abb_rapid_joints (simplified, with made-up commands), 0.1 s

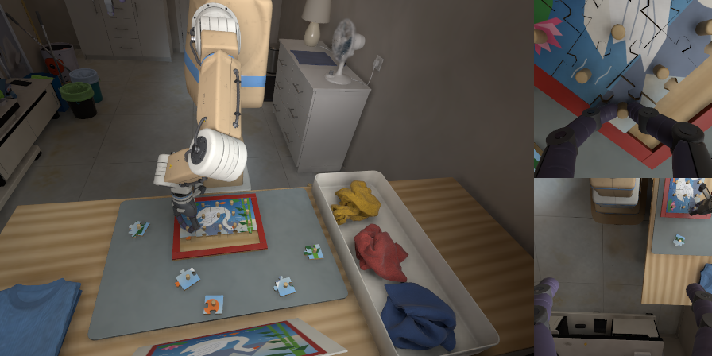R joints 164 -19 -132 72 7 83 147, 279 54 616, 0 0 -100, 0 100 0, 126, tips 0 -74 146, 0 74 147. L joints 1 67 -56 111 -44 -40 61, 141 393 47, 0 0 -100, -71 71 0, 7, tips 0 11 146, 0 -12 146. Torso joints 668. Base. Camera 59 970 805, -21 -71 -68, -98 19 10
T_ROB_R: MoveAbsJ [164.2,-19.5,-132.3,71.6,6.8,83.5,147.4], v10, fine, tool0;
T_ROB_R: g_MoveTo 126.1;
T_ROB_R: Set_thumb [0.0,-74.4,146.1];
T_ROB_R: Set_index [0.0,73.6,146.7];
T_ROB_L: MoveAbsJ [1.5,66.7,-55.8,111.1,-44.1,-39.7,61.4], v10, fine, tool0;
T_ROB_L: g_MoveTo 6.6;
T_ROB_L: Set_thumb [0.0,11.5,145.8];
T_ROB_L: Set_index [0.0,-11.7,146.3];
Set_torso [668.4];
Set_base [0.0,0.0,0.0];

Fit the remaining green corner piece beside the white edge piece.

T_ROB_L: MoveAbsJ [1.4,66.4,-55.9,110.5,-43.6,-39.6,60.8], v30, fine, tool0;
T_ROB_L: g_MoveTo 0.0;
T_ROB_L: Set_thumb [0.0,2.8,142.1];
T_ROB_L: Set_index [0.0,1.1,140.6];
